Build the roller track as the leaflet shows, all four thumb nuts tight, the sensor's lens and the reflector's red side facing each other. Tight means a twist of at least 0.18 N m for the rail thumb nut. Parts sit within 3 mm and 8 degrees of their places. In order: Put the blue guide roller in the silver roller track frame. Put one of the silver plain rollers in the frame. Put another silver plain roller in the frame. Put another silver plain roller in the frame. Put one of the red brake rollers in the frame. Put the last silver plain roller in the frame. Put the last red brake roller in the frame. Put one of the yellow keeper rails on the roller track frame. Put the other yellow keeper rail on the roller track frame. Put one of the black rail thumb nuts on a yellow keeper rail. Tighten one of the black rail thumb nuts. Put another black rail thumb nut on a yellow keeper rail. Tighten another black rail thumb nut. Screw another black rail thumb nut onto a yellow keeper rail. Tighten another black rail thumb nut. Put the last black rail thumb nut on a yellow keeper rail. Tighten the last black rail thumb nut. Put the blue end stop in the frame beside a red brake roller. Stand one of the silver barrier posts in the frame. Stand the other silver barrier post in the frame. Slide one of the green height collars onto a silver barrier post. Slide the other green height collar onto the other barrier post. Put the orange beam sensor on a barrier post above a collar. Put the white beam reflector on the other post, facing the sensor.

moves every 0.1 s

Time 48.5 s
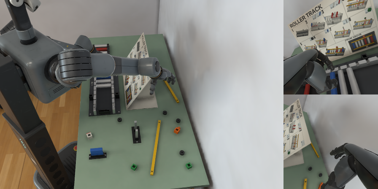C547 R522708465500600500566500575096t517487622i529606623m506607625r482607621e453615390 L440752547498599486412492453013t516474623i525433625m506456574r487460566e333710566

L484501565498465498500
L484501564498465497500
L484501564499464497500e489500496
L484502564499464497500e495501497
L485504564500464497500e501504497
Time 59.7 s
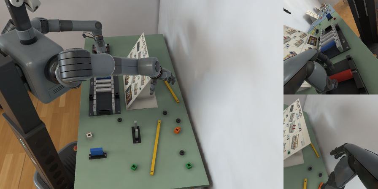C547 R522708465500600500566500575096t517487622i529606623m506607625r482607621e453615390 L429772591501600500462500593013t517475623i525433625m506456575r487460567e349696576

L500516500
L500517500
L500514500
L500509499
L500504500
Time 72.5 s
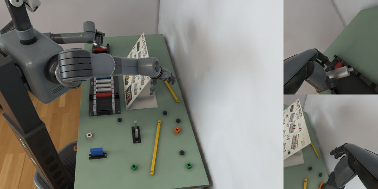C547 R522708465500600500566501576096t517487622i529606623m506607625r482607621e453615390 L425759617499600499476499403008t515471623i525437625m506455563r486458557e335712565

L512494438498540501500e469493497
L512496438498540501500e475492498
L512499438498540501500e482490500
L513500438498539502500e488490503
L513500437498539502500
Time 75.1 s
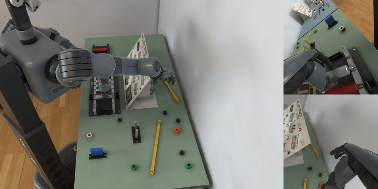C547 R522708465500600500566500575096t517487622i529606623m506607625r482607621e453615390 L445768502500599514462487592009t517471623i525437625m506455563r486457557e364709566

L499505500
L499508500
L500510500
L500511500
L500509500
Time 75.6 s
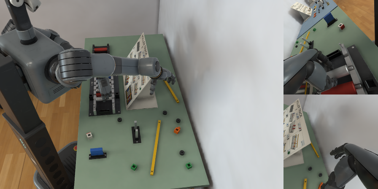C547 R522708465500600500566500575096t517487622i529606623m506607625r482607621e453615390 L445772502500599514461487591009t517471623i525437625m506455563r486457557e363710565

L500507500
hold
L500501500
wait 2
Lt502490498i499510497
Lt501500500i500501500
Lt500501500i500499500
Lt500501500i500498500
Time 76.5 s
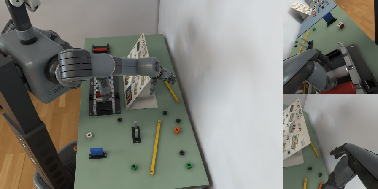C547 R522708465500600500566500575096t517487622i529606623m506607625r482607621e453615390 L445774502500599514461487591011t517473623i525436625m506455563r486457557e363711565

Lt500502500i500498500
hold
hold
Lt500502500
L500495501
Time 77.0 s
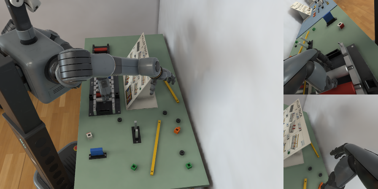C547 R522708465500600500566500575096t517487622i529606623m506607625r482607621e453615390 L445774502500599514461487591012t517473623i525434625m506455563r486457557e363711565

L500484501t500503500
L499472506500496500500
L497462514500490500500t501500500i500499500m500501502r500501502
L494465528499481498500t500499500m500501506r500501505
L491478544500470497500r500503506
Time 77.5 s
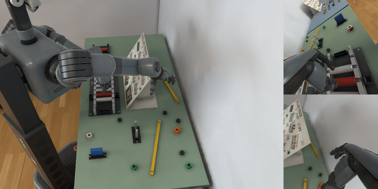C547 R522708465499600500566500575096t517487622i529606623m506607625r482607621e453615390 L444758511499599513443489581014t517475623i525433625m506456567r487458560e357706569

L489488555500463497500m500500506r500502506
L489491558500461496500m500500506r500501505
L489494558501461496500m500500505r500500504
L489496557502461497500m500500504
L489498557503460498500
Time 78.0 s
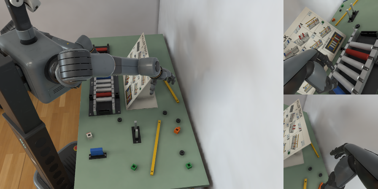C547 R522708465500600500566500576096t517487622i529606623m506607625r482607621e453615390 L438754542496599512403493522014t517475623i525433625m506456574r487460566e332706569

L490499557503460498500
L490501558503460497500
L489501558504461497500
L489501558504461499500
L490501557504460500500
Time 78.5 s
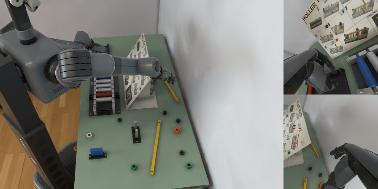C547 R522708465500600500566500575096t517487622i529606623m506607625r482607621e453615390 L432754574491599511413498450014t517475623i525433625m506456575r487460566e325710563

L490502557505460500500
L490502558505461501500e520508499
L490502558505461501500e526506502
L490504558504460501500e532506503
L491507557504460502500e538504503
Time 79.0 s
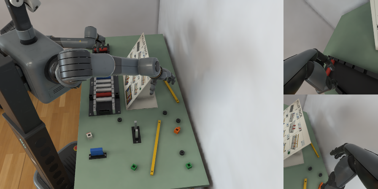C547 R522708465500600500566500575096t517487622i529606623m506607625r482607621e453615390 L427755602483598509462502407014t517475623i525433625m506456575r487460566e336714563

L491508558504461503500
L491510556503462504500
L491511555503462504500
L492515545503469503500
L495523528502481502500
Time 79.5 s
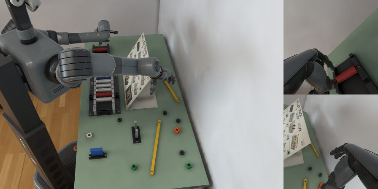C547 R522708465500600500566500575096t517487622i529606623m506607625r482607621e453615390 L423762632474597497532506405014t517475623i525433625m506456575r487460566e362711565

L497526513502491501500
L498522504501497500500
L499514500
hold
L501502500
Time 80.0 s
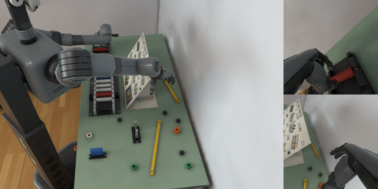C547 R522708465500600500566500575096t517487622i529606623m506607625r482607621e453615390 L422770634474597497537507407014t517475623i525433625m506456575r487460566e368711563

hold
hold
L500506500
L499512500
L500516500
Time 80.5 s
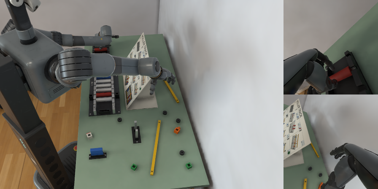C547 R522708465500600500566500575096t517487622i529606623m506607625r482607621e453615390 L422773634474597497537507407014t517475623i525433625m506456575r487460566e369711562

L500517500
L501513500501500500500
L500508500
L500504500
hold
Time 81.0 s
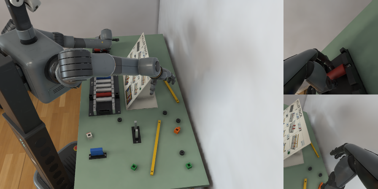C547 R522708465500600500566500575096t517487622i529606623m506607625r482607621e453615390 L422779634474597497537507407014t517475623i525433625m506456575r487460566e372711560

hold
Lt500498501i499504500
Lt500496500i499506499
Lt500496500i499507499
Lt500499500i500502500
Lt501492498i499508498m500500499r500500499
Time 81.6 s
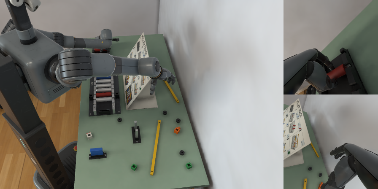C547 R522708465500600500566500575096t517487622i529606623m506607625r482607621e453615390 L422779634474597498537507407011t516473624i525436625m506456575r487460566e372711560

Lt502484496i499515495m500500497r500500497
Lt502479493i498520492
Lm500500497r500500497
Lt503480494i498520492m500500497r500500497
Lm500500497
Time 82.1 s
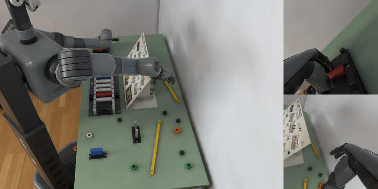C547 R522708465500600500566500575096t517487622i529606623m506607625r482607621e453615390 L422779634474597497537507407008t515471623i525437625m506456571r487460563e372711560

Lm500500497r500500497
L500498500m500500497r500500497
L500489500
L500477498500501500500m500500497r500499498e487498508
L501465490499506500500e474500511
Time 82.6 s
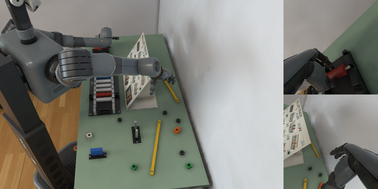C547 R522708465500600500566501575096t517487622i529606623m506607625r482607621e453615390 L423774634474597498536507407008t515471623i525437625m506456567r487460559e370711562

L503459480499513500500
L506468463499524500500t505481494m500499498r500499499
L508481446498533501500
L509489438498538502500e453508496
L511491437498539501500t506481494m500500499r500499499e458502497
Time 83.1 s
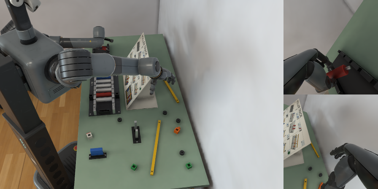C547 R522708465500600500566501576096t517487622i529606623m506607625r482607621e453615390 L425760616475597507497506400008t514471623i525437625m506455564r487458557e346715563

L511494437498539501500e463499497
L510496437498539502500e468497498
L510498437498540502500e473495500
L510499437498540502500e478493501
L510500438498539502500e483492502
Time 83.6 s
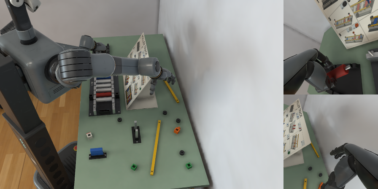C547 R522708465500600500566501576096t517487622i529606623m506607625r482607621e453615390 L432757579484596523425503434008t515471623i525437625m506455563r486457557e330713563

L510501438498539502500e488492503
L510501438498539502500e494492504
L510500438499540502500e500492506
L510500438499540501500e506492508
L510501438499540501500
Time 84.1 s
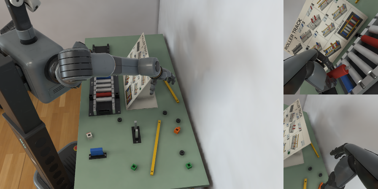C547 R522708465500600500566500575096t517487622i529606623m506607625r482607621e453615390 L437757546500596528400500500008t515471623i525437625m506455563r486457557e329709565

L510502438500539502500
L510503438500539502500
L510503439500540501500
L510504439500540501500
L510505440501539501500
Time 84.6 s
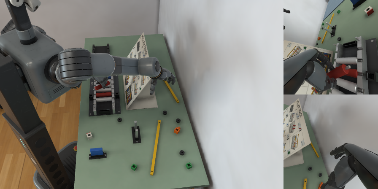C547 R522708465500600500566500575096t517487622i529606623m506607625r482607621e453615390 L442758516516595525421497562008t515471623i525437625m506455563r486457557e344707570

L510507443501537501500
L508512456500529501500
L505518472499519501500e530496497
L502518486499509500500e515500497
L500514496e504503497
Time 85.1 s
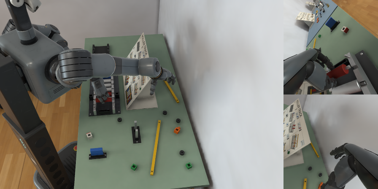C547 R522708465500600500566501575096t517487622i529606623m506607625r482607621e453615390 L446765492525595516462494593008t515471623i525437625m506455563r486457557e363705569

L500507499500501500500t506481494i498521492e500503498
L500502500e500501499
hold
hold
L499502500499499500500
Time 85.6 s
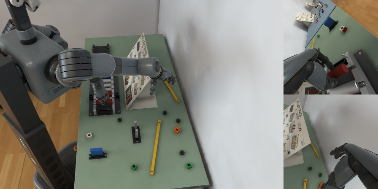C547 R522708465500600500566500575096t517487622i529606623m506607625r482607621e453615390 L446767492525595516463494593008t517471623i525437625m506455563r486457557e363706568

L499504500499498499500
L499506500
L499508500
L500510499
L500511500
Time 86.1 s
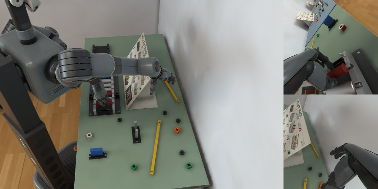C547 R522708465500600500566500575096t517487622i529606623m506607625r482607621e453615390 L446771492526595516462495592008t517471623i525437625m506455563r486457557e362708567

L500509500
L500506500
L500503500
hold
L500502500
hold
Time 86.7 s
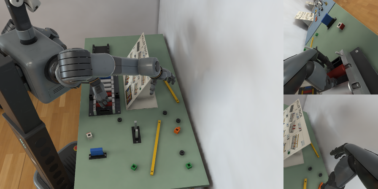C547 R522708465500600500566500575096t517487622i529606623m506607625r482607621e453615390 L446774492526595516462495592009t516472623i525438625m506455563r486457557e361709566

hold
Rm500493500r500499500
Rm500467495r502480501
Rm500444474r504448488
Ri500499500m500447458r505437459
Rm500469460r503455448
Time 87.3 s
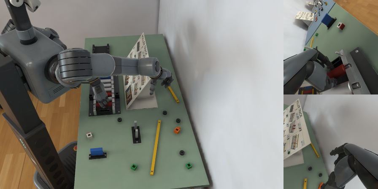C547 R522708465500600500566500575073t517487622i529605624m506548593r487547598e453615390 L446774492526595516462495592009t516472623i525438625m506455563r486457557e361709566

Rm500490476r501483458
Rm500497491
Rm500499494r500500494
Rm500500496r500500498 Lt504485496i499515494
Lt501495499i499505498
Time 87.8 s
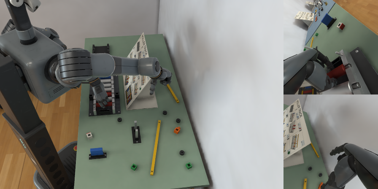C547 R522708465500600500566500575071t517487622i529605624m506544575r487540567e453615390 L446774492526595516462495592009t516472623i525438625m506455563r486457557e361709566

Lt500501500i500499500
Lt500501500i500499500
Lt500502500i500498500
Lt500502500i500498500
Lt500503500i500498500
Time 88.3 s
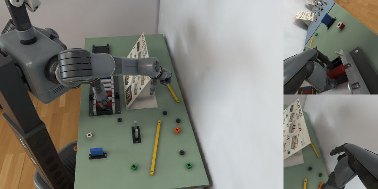C547 R522708465500600500566500575071t517487622i529605624m506544575r487540567e453615390 L446774492526595516462495592012t516473623i525435625m506455563r486457557e361709566

Lt501503500
R500501501t500503501i499492502 L500499501t501504500
R503506503500502502500t500508502i499487502e510506498 L500491501
R506513506501505505500t500511502i499484499e519513496 L498482504500499500500
R510520510502507508500t500510501i499488496e528517500 L493478519499495501500
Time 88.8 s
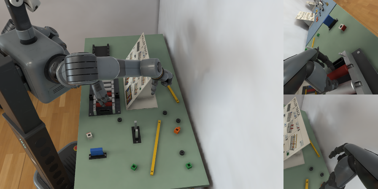C547 R523712467494600501569503572054t517496624i527590624m506544575r487540567e457618389 L445769493526595516460495592016t517477623i525433625m506455563r486457557e361708567

R514526512502509509500t500510498i499490490e534520503 L485478536498490503500t500499500i500499500m500501505r500501504
R514528514502510510500t500510493i499489485e535522506 L480482548497487503500t500498501m500502507r500501505
R513528513502511510500t500511488i499490488e532524507 L476486553497486503500m500502508r500500506
R513528511502510510500t500512485i499490493e530527506 L473488553497486504500m500500506r500501505
R514528510502510510500t500511489i499490498 L472487552496486503500t500499500m500499505r500501505
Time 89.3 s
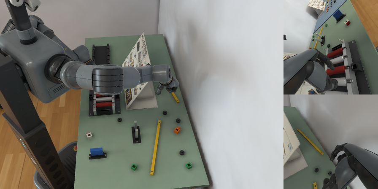C547 R530727474476597507579516559029t517513611i526573609m506544575r487540567e475631392 L433760520516597516440497580014t517475624i525433625m506457572r487459563e340694576

R516530508502511510500t500511495i499495500 L471488552496486503500
R516530506502511509500t500510498i500495500 L469489551497486503500
R515529505503510506500t500504500 L467489550497487503500
R514529503504510502500 L465489549497487502500
R515530501504511497500t500501500 L464489548497488502500
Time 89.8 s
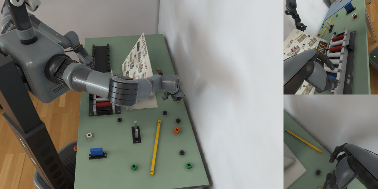C547 R539743477467592519587523543016t517522608i526567609m506544575r487540567e486646394 L415754548508599512422499562014t517475624i525433625m506456575r487459566e316672575

R515530499505512494500t500502500 L462489547497488502500
R515529497506512494500 L462490547497488502500
R514529496506511494500t500502499i500497499m500500499r500500499 L462490546497489502500
R514529496506510494500t500502500i500499500m500500499 L461490545496489502500
R514529496505510494500t500502499i500498499 L459491545496489502500
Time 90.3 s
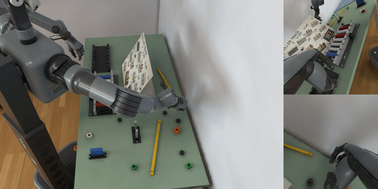C547 R547759476482593533596510525012t517526607i526565608m506544574r487540566e489660394 L394749573503600507410500544014t517475624i525433625m506456575r487459566e302651565

R513527495505510495500t500501500i500501500m500500501 L458491544496489501500
R511523495505509495500m500500501r500500501 L457491542496489501500
R508517496503506496500i500502501 L457491541497490501500
R505510498502504498500 L459492539497491501500
R503504500 L465493533497492501500
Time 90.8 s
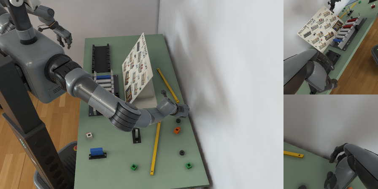C547 R552768474492591540599503513012t517527607i526567609m506544575r487540567e486676391 L372745595501600502403500526014t517475624i525433625m506456575r487459566e297643557

R501501500 L472495526497493500500
L481497518
L488498511499498501500
L495499505
L499499501500499500500
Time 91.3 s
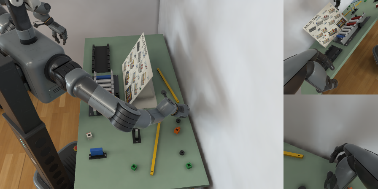C547 R552768474492591540599503514012t517527607i526567609m506544575r487540567e486676391 L364743602500600499402501521014t517475624i525433625m506456575r487459566e296642556

hold
hold
R501504508
R502508518
R505512528
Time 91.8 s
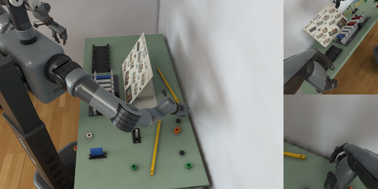C547 R553771479492591540599503514012t517527607i526567609m506544575r487540567e487679393 L364743602501600500402501520014t517475624i525433625m506456575r487459566e296642556

R506515535
R505516538
R504515538
R503513536e506521528
R501510533e505517526
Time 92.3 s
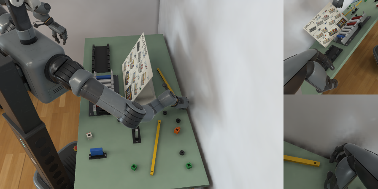C547 R555778498491591540599503514012t517527607i526567609m506544575r487540567e491693408 L364743602501600500402501520014t517475624i525433625m506456575r487459566e296642556

R499507530e503514523 L500500500
R498506528
R497505528
R496504526
R497502520
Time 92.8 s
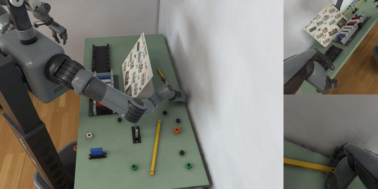C547 R554782514491591540599503513012t517527607i526567609m506544575r487540567e492700420 L364743602501600500402501520014t517475624i525433625m506456575r487459566e296642556

R498502513
R499501506
hold
hold
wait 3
R500504500
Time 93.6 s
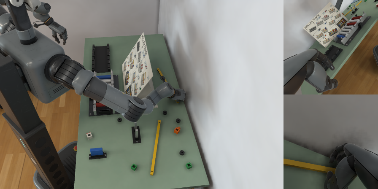C547 R554782517492591540599503513012t517527607i526567609m506544575r487540567e492701422 L364743602501600500402501520014t517475624i525433625m506456575r487459566e296642556

R501508500
R500509500
R500507500
R500504500
hold
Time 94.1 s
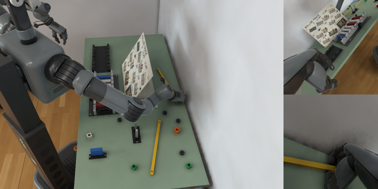C547 R554786517492591540599503513012t517527607i526567609m506544575r487540567e491704424 L364743602501600500402501520014t517475624i525433625m506456575r487459566e296642556

Rt500499500
Rt500502500i500497500
Rt500505501i500495500
Rt500504501
Ri500495500
Rt499502500i499495500
